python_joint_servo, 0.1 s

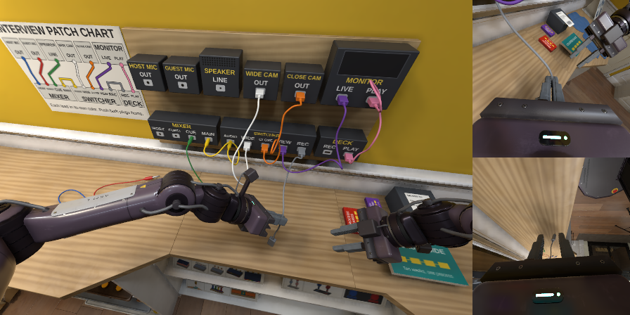R joints 41 105 -64 130 -37 19 40, 352 -274 144, 22 56 -80, -97 20 -13, 30. L joints 64 34 -84 113 -34 -7 92, 402 -133 168, 8 -82 -56, -87 -33 36, 3. Torso joints 744. Base. Head -2 44. Camera 136 -6 659, 72 -3 -70, -4 -100 0
right.servo_j([0.716, 1.834, -1.118, 2.273, -0.651, 0.332, 0.693])
right.gripper.move(0.030)
left.servo_j([1.109, 0.602, -1.458, 1.970, -0.595, -0.131, 1.613])
left.gripper.move(0.003)
torso.move(0.744)
base.move(0.000, 0.000, 0.000)
head.move(-0.042, 0.768)

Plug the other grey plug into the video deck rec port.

right.servo_j([0.694, 1.790, -1.159, 2.268, -0.597, 0.301, 0.754])
left.servo_j([1.116, 0.604, -1.449, 1.983, -0.606, -0.133, 1.628])
left.gripper.move(0.000)
